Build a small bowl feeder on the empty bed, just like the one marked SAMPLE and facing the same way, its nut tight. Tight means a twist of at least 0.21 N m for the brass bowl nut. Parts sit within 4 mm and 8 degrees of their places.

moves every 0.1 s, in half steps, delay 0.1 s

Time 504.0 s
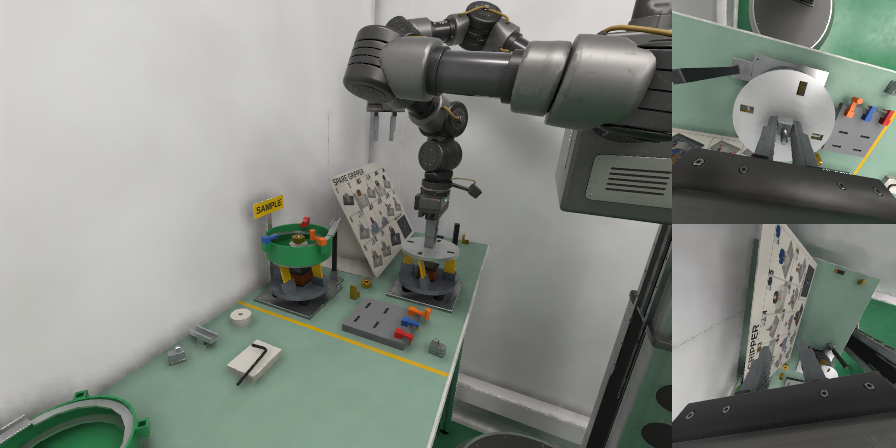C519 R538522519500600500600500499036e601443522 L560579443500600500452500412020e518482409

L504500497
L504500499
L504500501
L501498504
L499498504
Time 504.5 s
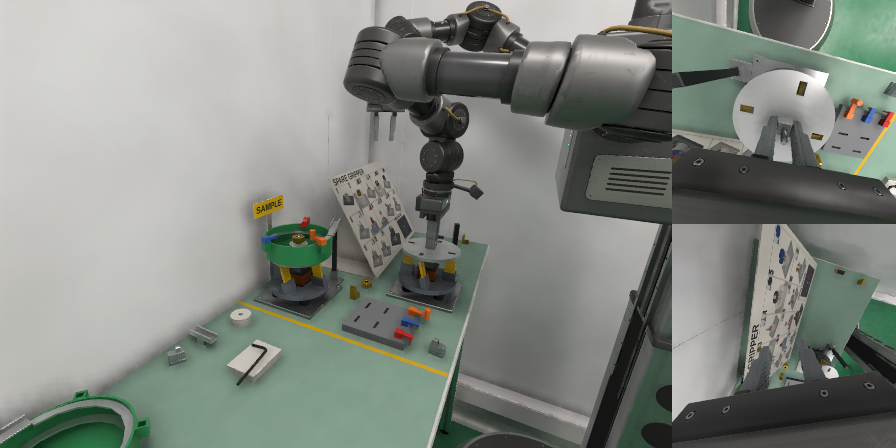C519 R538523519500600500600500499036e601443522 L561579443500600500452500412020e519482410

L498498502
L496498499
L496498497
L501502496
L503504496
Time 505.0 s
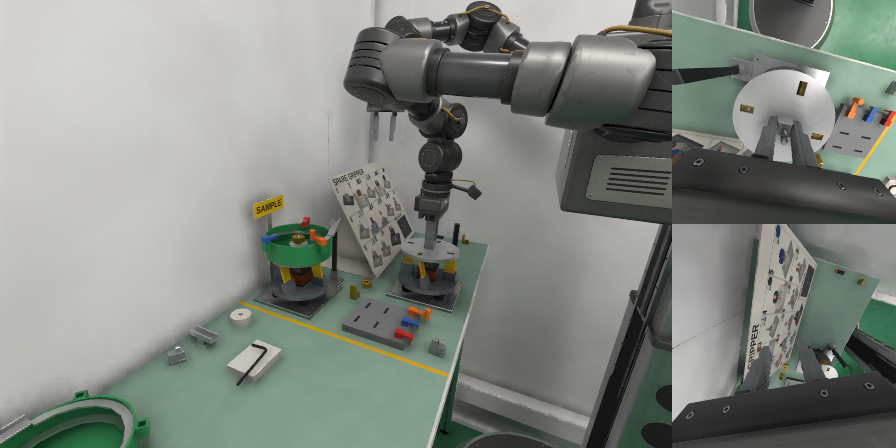C519 R538522519500600500600500499036e601443522 L560580443500600500452500412020e518483409

L504506499
L502506500
hold
hold
hold
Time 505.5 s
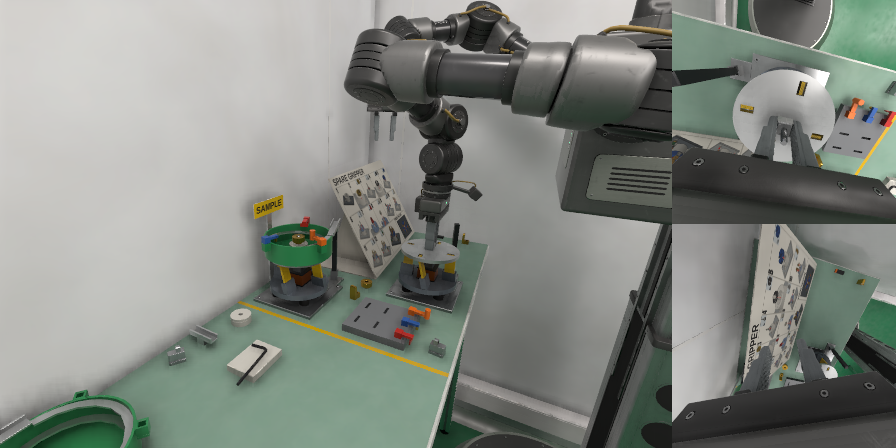C519 R538522519500600500600500499036e601443522 L560580443500600500452500412020e518483410

hold
R517478494 L502508498500498500516
R534456484 L502504498
R552430477e553444499 L502484500
R562420476e562434490 L502456500
R557424477 L495432493500500500500
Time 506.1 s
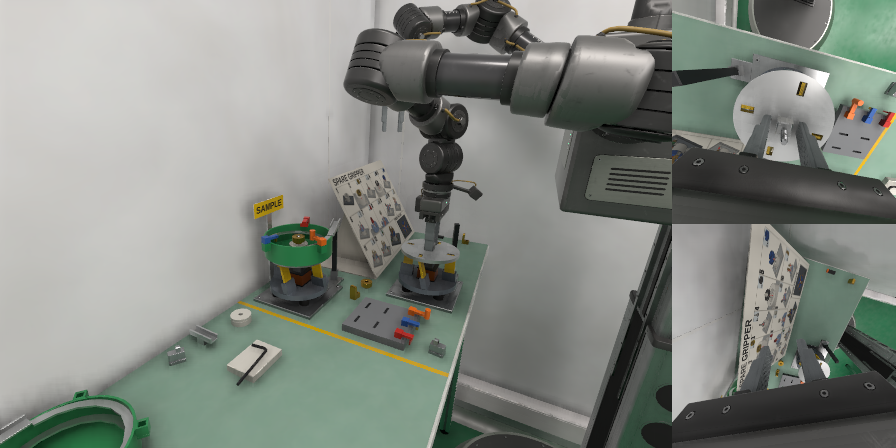C519 R548509515499600500600501499036e610434522 L560575443500600500453500412036e519480409

R549444482 L487430478
R532466488500500498500 L462440451
R519480494 L437454425e461452398
L422464407
L421470399
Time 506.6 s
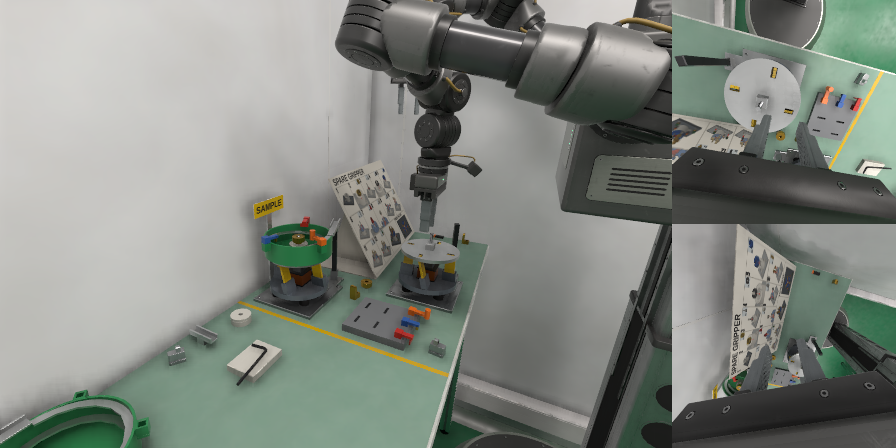C519 R554502513500600500600500499036e618428522 L548562428500600500453500412036e512468390

L421476397
L423482397
L423490399
L425496399e499500359
L423502397e512490362
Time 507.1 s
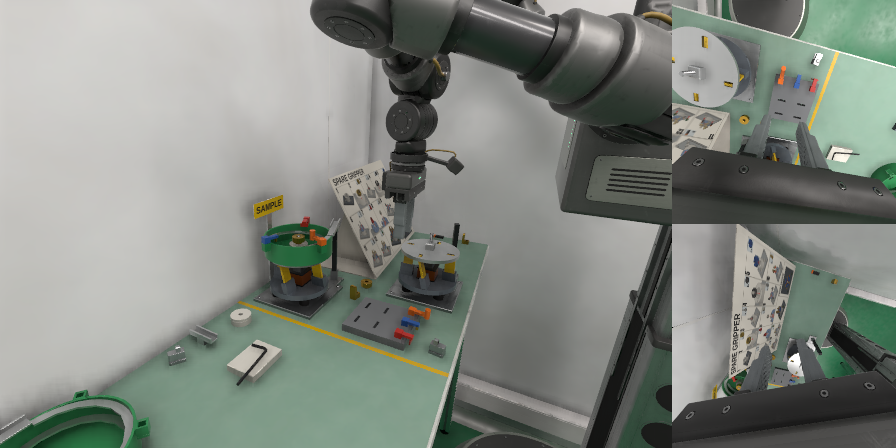C519 R554502513500600500600500499036e618428522 L531559404500600500453500412036e508468353

L421506395e520498365
L427510398e523516372
L434514406e524526392
L447518424
L462516449
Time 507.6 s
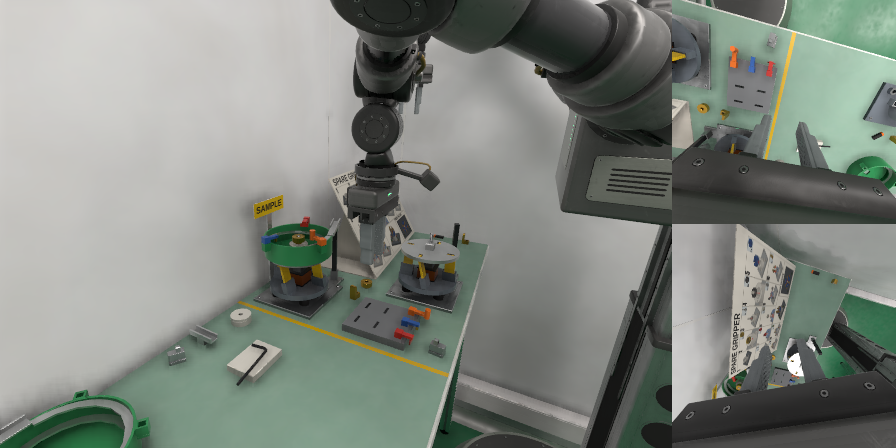C519 R554502513500600500600500499036e618428522 L515562380500600500453500412036e514471324

L476512471
R502500502 L484508484
L493504493
hold
hold
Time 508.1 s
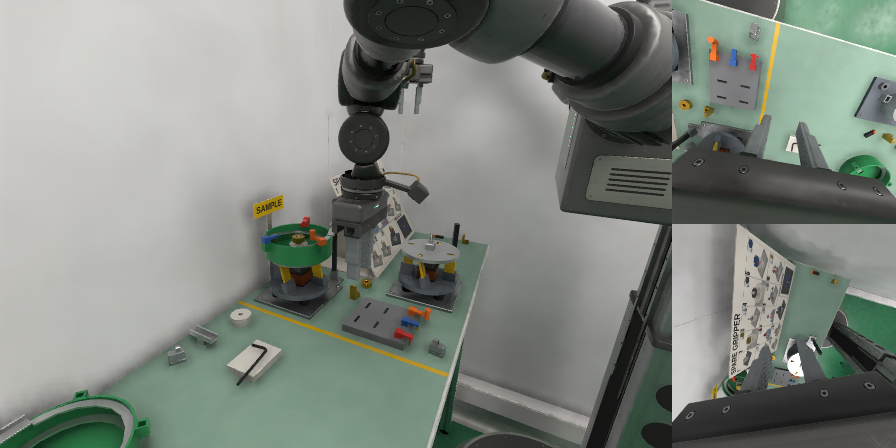C519 R554502513500600500600500499036e618428522 L511564376500600500453500412036e515473320

B501500500
B509500500
B524500500
B540500500
B550500499
B554500499
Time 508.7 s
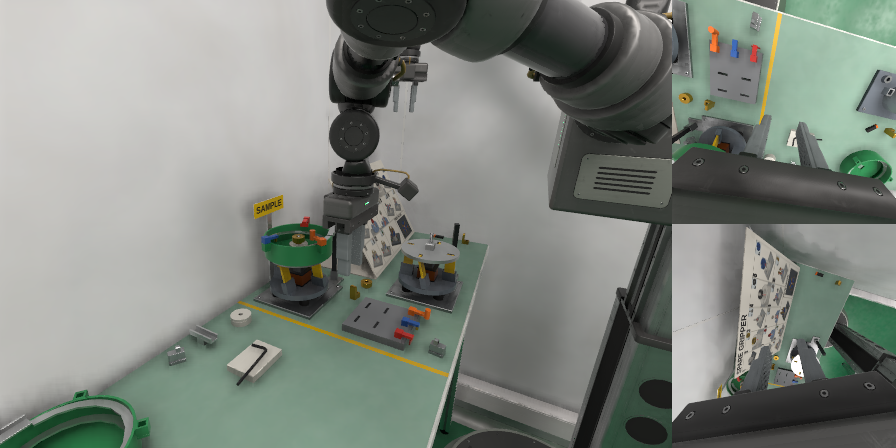C519 R546501518499600500600501500036e606428529 L503564381499600500453500412036e503473327

B550500499
B538500500
B521500500
hold
hold
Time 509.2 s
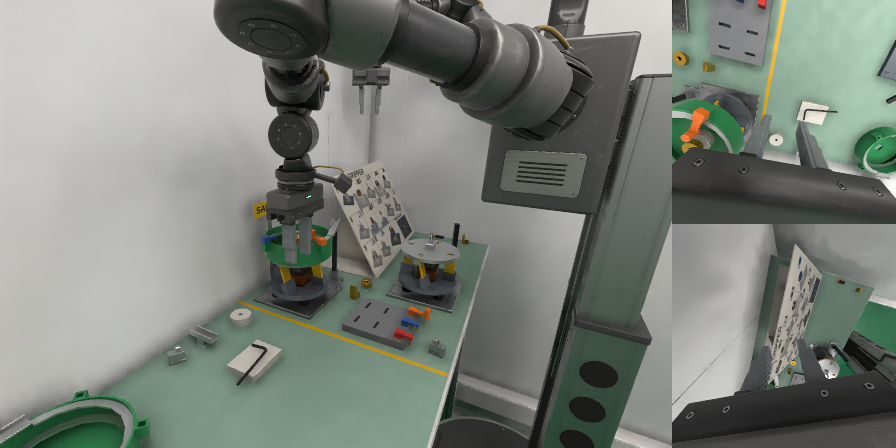C519 R527503529501600500600499499036e592428537 L483565392501600499453500412036e489473335

hold
hold
hold
hold
hold
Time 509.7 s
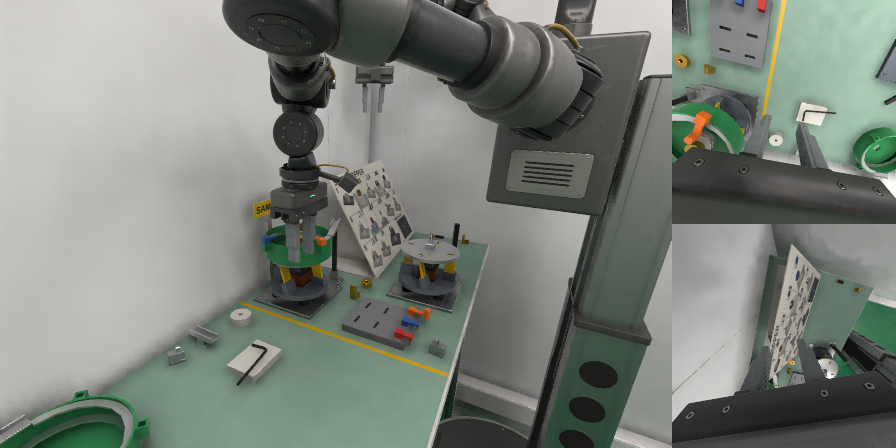C519 R528503529500600500600500499036e592428537 L485564392500600500453500412036e489473335

hold
hold
hold
L494502497500498500500
L482510482500482500500
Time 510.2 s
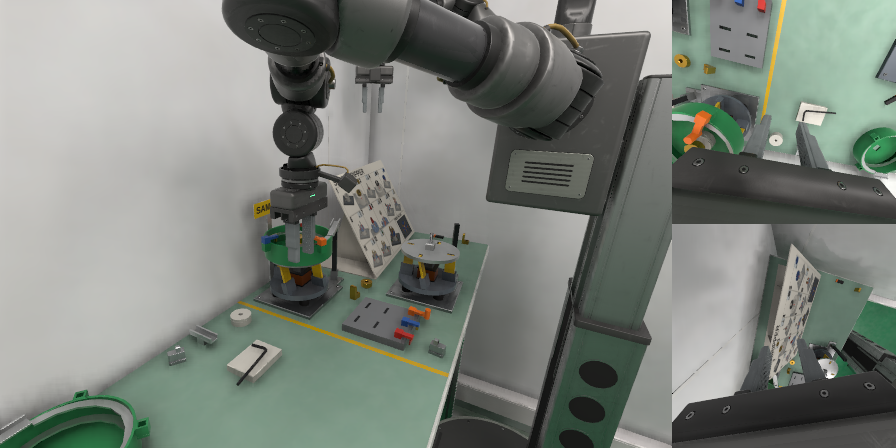C519 R529502528500600500600500499036e592428537 L485564391500600500453500412036e489473335

L469518458500462500500
L453528431500440500500
L439534415500426500500
L429540408500416500500
L426544405500412500500e527530451
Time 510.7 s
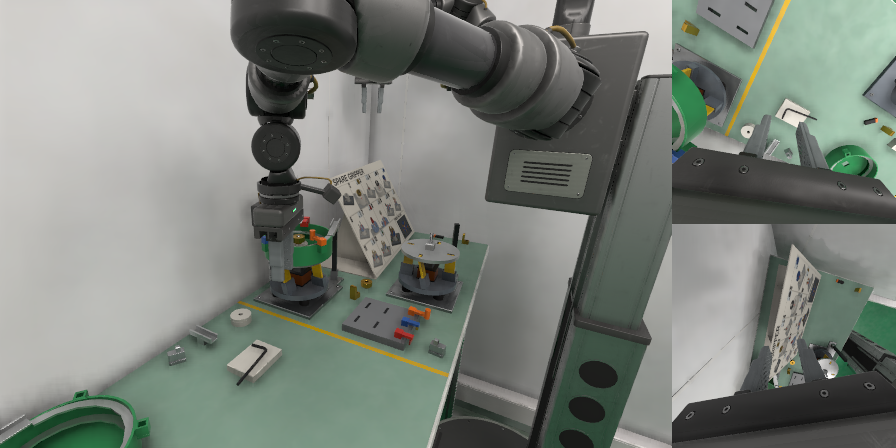C519 R529502528500600500600500499036e592428537 L475570377500600500495500400036e494481323

L424544403500412502500
L424544403500414502500
L428544404498412502500
L430544406498410502500
L428544406500412502500
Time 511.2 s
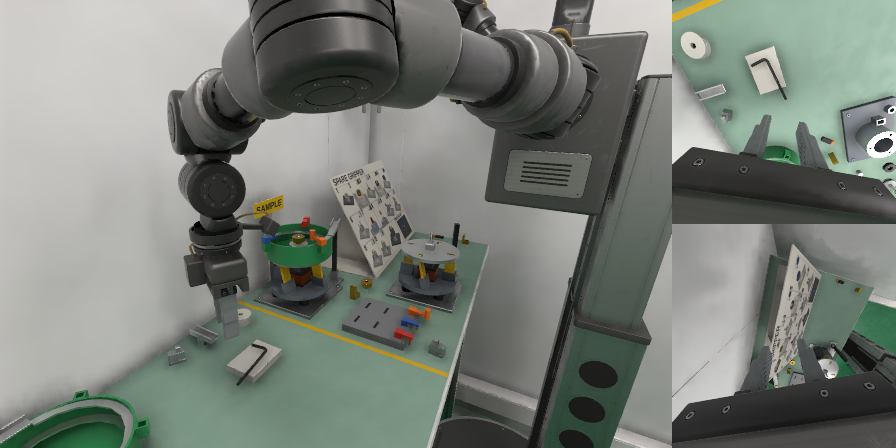C519 R529502528500600500600500499036e592428537 L456582351501600500570499429036e498488316

L426542407500414502500
L427540412500416502500
L434536423498424502500
L448528437498440502500
L460520454500454502500
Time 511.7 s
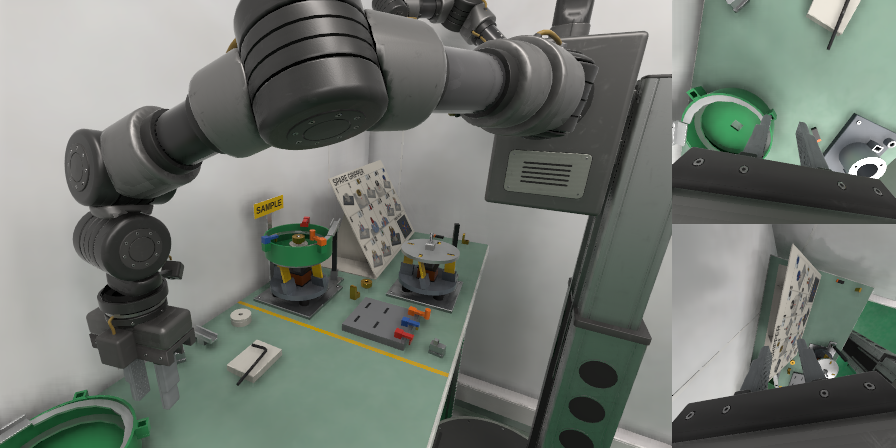C519 R528502528500600500600500499036e592428537 L440592329501600500599499488036e494495322

L475514473500470502500
L486510482500482500500
L493504493500492500500
hold
hold
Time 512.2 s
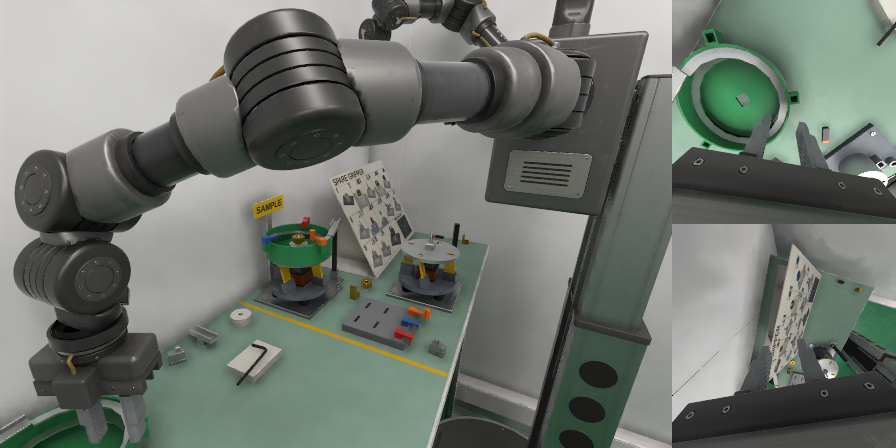C519 R529502528500600500600500499036e592428537 L436594325501600500600499503036e492498325

hold
hold
L501512496500506502500
L499526494500512502500
L499540492500510500500
L499544496500506500500
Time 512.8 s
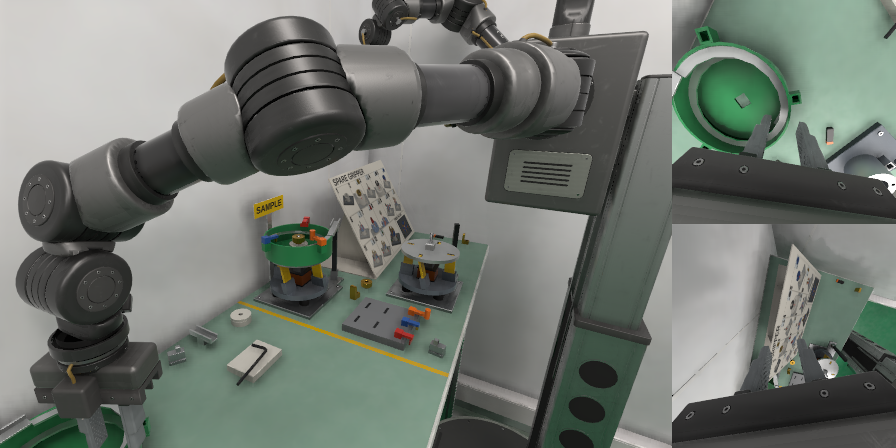C519 R529502528500600500600500499036e592428537 L436598324500600500600500498036e491500326

L498544498
L500538500
L502528500
L502518502
L500508502
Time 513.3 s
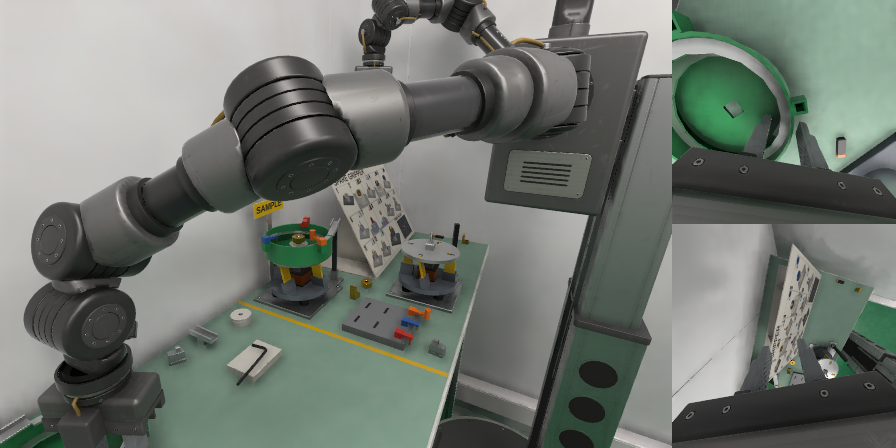C519 R529502528500600500600500499036e592428537 L436607324500600500600500497036e490505329

hold
hold
hold
L500500500500500500464
hold
hold
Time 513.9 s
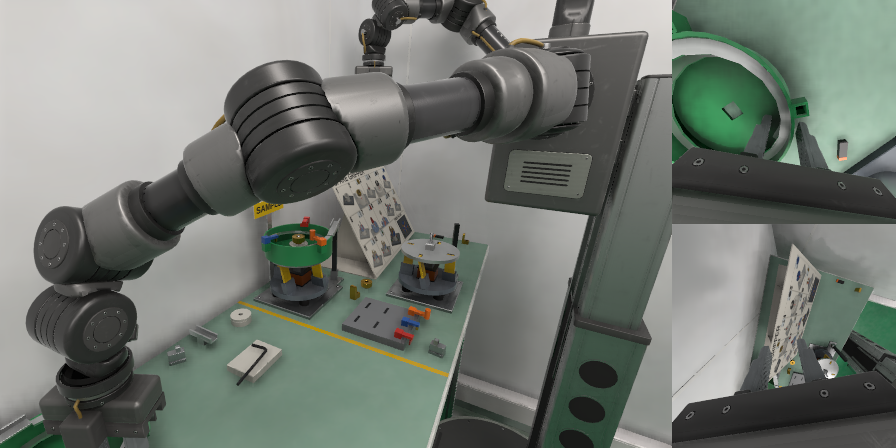C519 R529502528500600500600500499036e592428537 L436607324500600500600500497020e490506329

hold
L500498500
hold
L504486501500502500500
L512462504500508500500
L533450512500526502500
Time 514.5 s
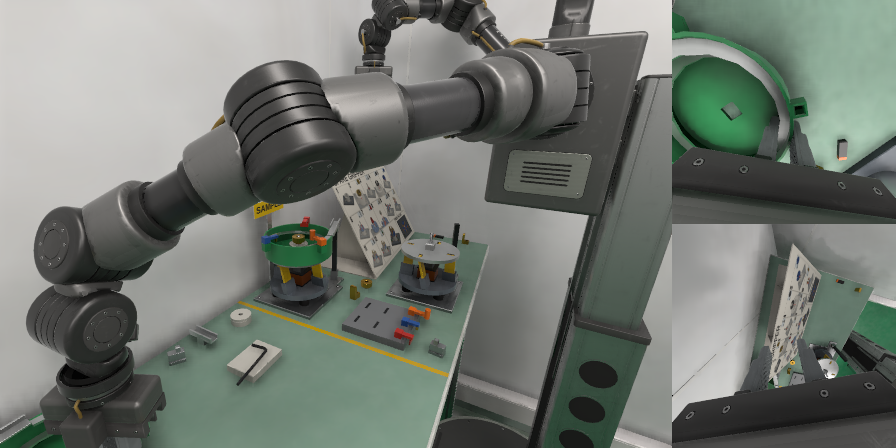C519 R528502528500600500600500499036e592428537 L436606324501600500600499496015e491504328

L562454522500554502500
L585470529502574502500
L593478530502582502500
L592480534502584500500
L590478538502584500500
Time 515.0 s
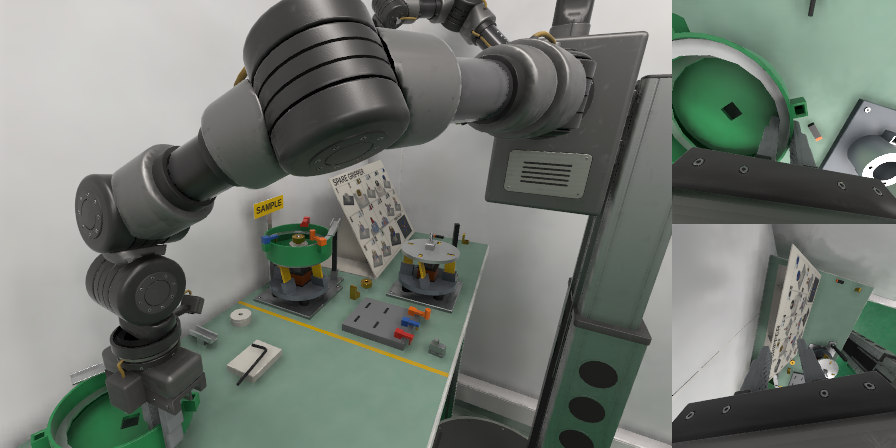C519 R529502528500600500600500499036e592428537 L455598331500600499580499440016e503496311

L585478546502584500500
L580480549502584500500
L573482558502584500500
L570482564502586500500
L564484569502584500500
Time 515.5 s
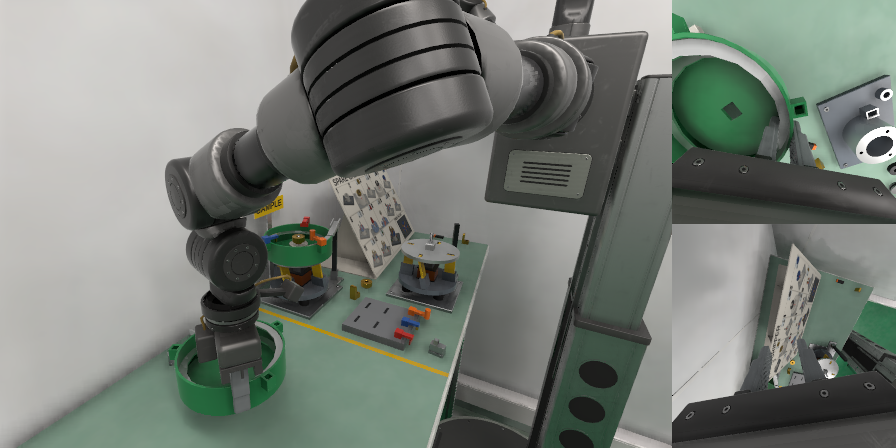C519 R529502528500600500600500499036e592428537 L474594343500600498519498402016e509495304

L559484572502584498500
L554484578502584498500
L550484581504586499500e463490535
L543482584502584498500e457486547
L539478588502584498500e452484556
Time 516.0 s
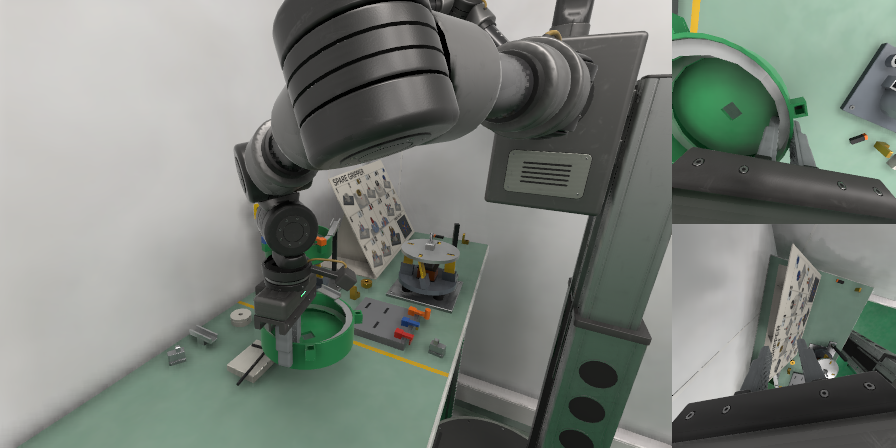C519 R528502528500600500600500499036e592427537 L487590362499600498448498415016e502493312

L535480589503582496500e449486568
L530482591503580496500e447486578
L526486578503566496500e456490571
L520488563502552498500e466490560
L515492542502534498500
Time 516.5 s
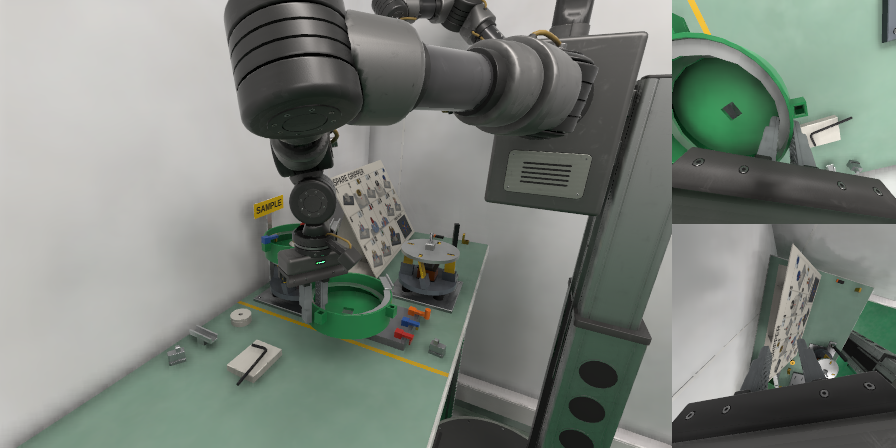C519 R528502528500600500600500499036e592427537 L493587381499600499409499458015e490491329

L508494527502522498500
L506496513501512496500
hold
hold
hold
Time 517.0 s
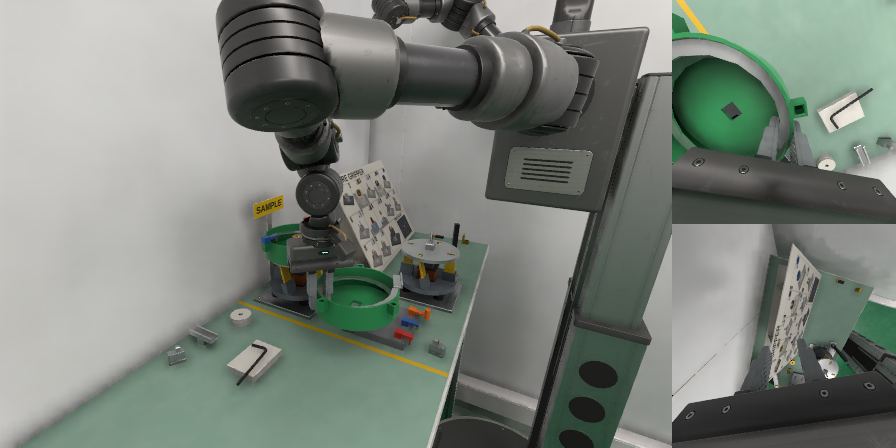C519 R528502528500600500600500499036e592427537 L494587386499600499404499471015e487490333

L502496500 B499500500
L502496500503500496500 B491500500
B476500500
B460500500
B450500499
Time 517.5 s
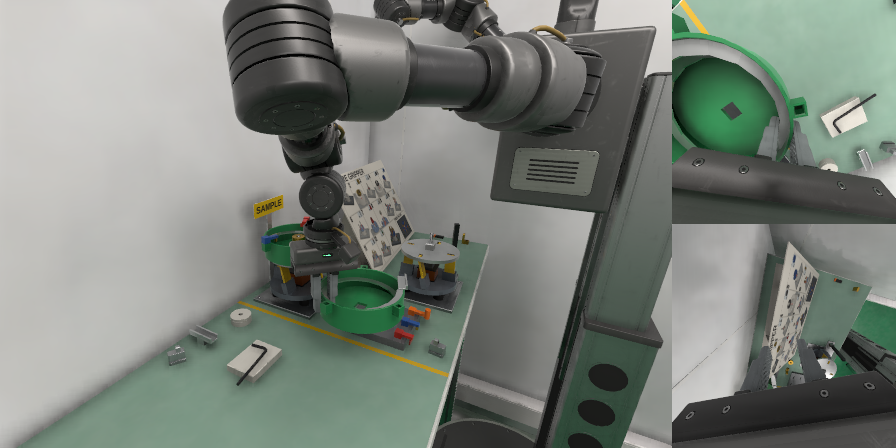C519 R536503523501600500600499499036e599427533 L502587381501600500404501471015e495490328

B447500499
B451500499
B464500500
B481500500
L489502509499500496500
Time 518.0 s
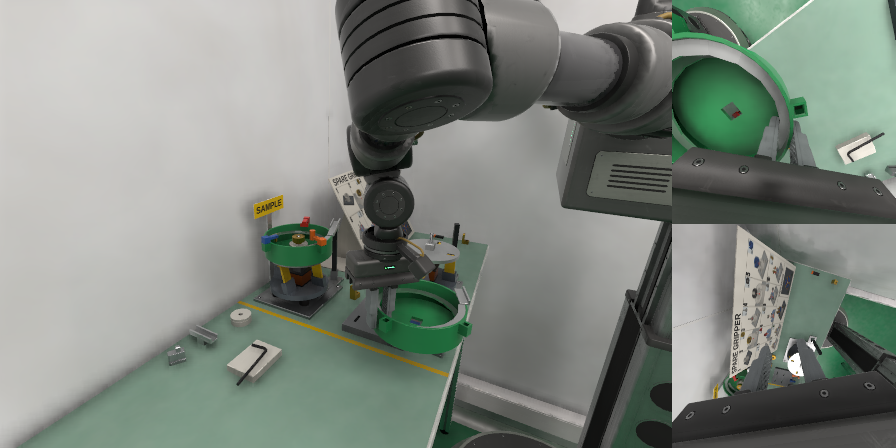C519 R555502513500600500600500499036e617427523 L521586371499600500404500471015e513490317

hold
hold
hold
hold
hold
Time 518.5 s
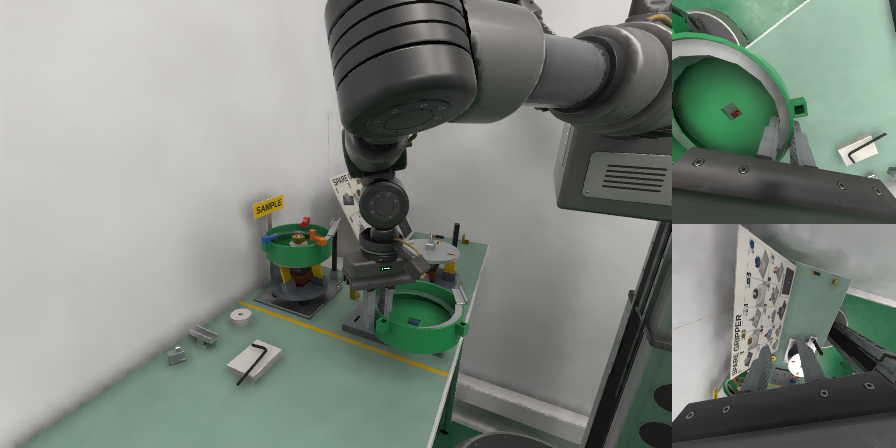C519 R554502513500600500600500499036e617427523 L520586371500600500404500471015e513490318

hold
hold
hold
hold
L503476521
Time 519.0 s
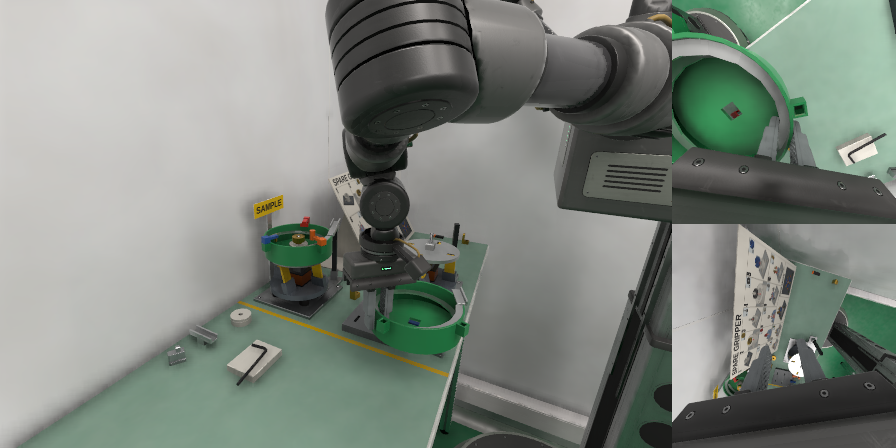C519 R554502514500600500600500499036e617427523 L519586371500600500404500471015e513490318

L500458544
L500444573
L505444587
L512446594
L518450593e481458598
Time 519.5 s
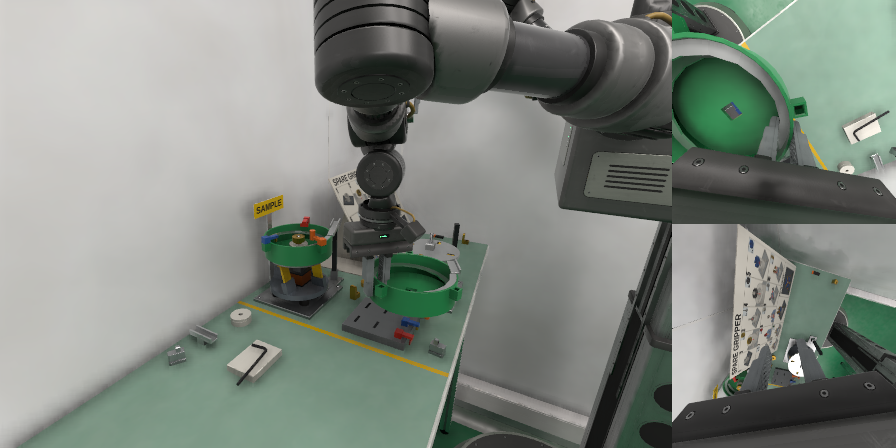C519 R554503514500600500600500499036e617427523 L520574390500600500404500471015e507483334

L524454594e486460603
L529458599e493450610
L535464599e503450615
L541468600e509452614
L548474593
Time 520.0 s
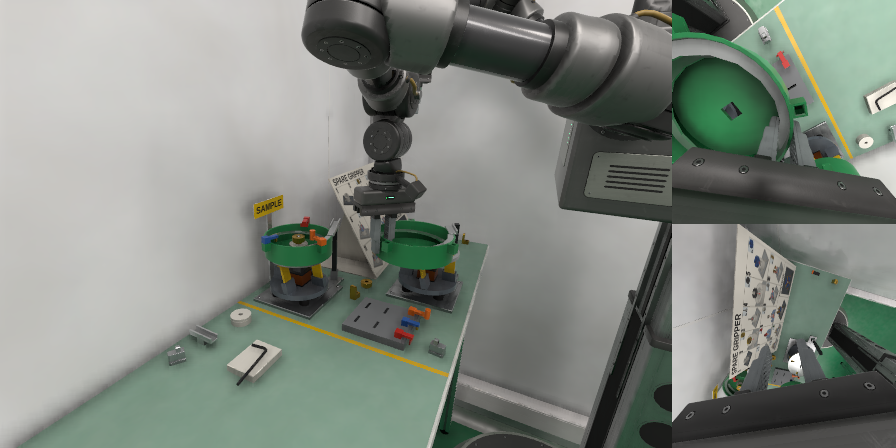C519 R554502514500600500600500499036e617427523 L526566412500600499404500471015e505471362

L553478590
L555484584
L560490581
L556496568
L545502554
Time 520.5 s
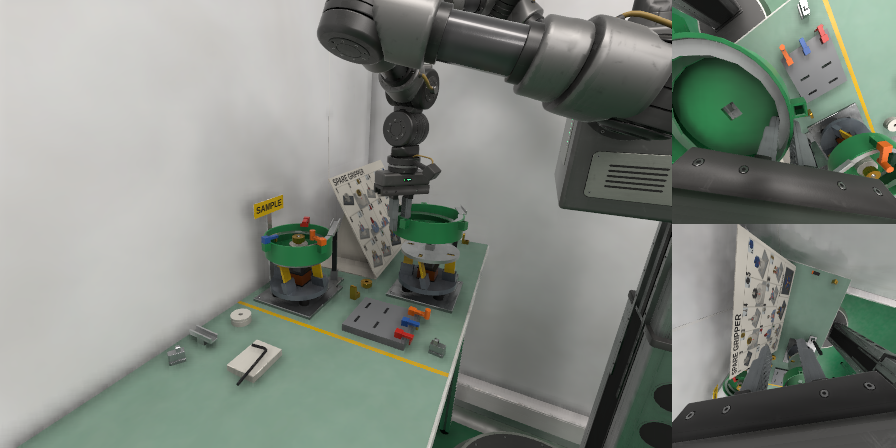C519 R554502514500600500600500499036e617427523 L540564434500600499404500471015e510469386

L531504536
L519502521
L509498507
hold
L502496500502500498500
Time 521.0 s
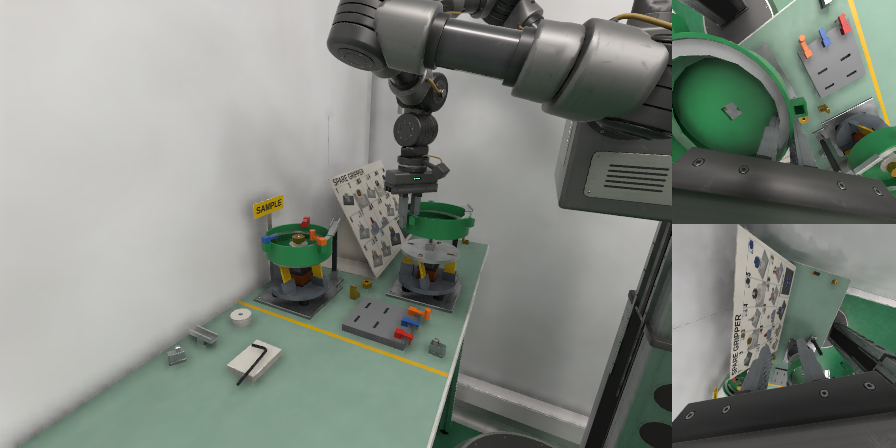C519 R554502513500600500600500499036e617427523 L544565438500600500404500471015e512470393

hold
hold
L496508501501500496500
L492520503501502494500
L492526503
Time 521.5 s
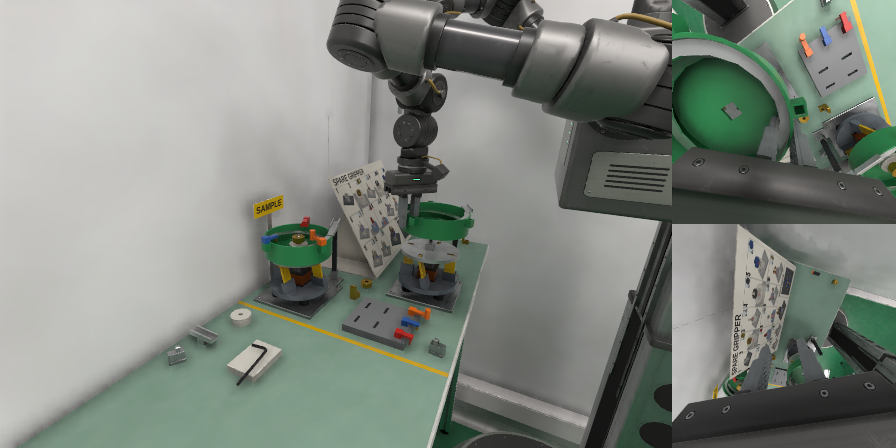C519 R554502514500600500600500499036e617427523 L543567438501600500404501472015e511472393

L498522502
L502520500e503510506
L506518499e503510506
L504514501
L502512498
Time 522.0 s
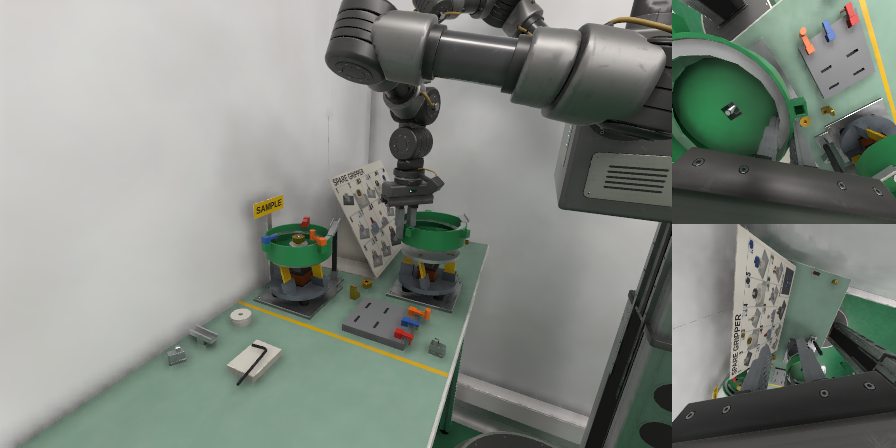C519 R554502514500600500600500499036e617427523 L543573439501600500404501472015e511476394

hold
hold
L502496500
hold
hold
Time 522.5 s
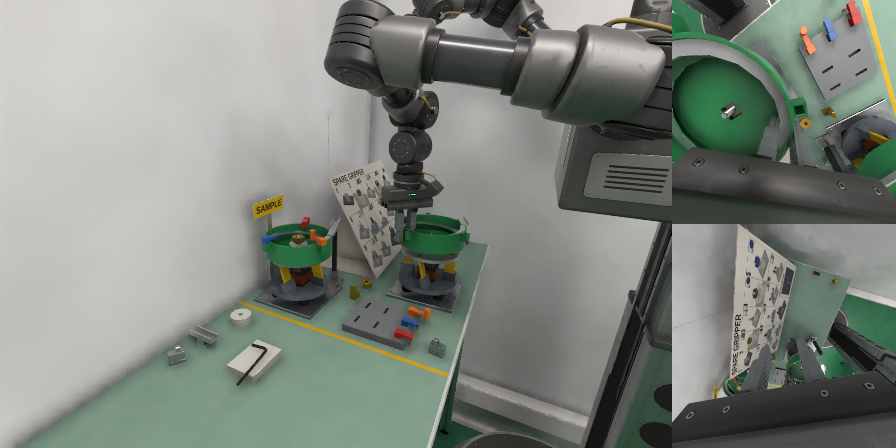C519 R554502514500600500600500499036e617427523 L543574438501600500404501472015e511477394

hold
L502500500
L502504500
L502504502
L501502504
L500500502501500496500
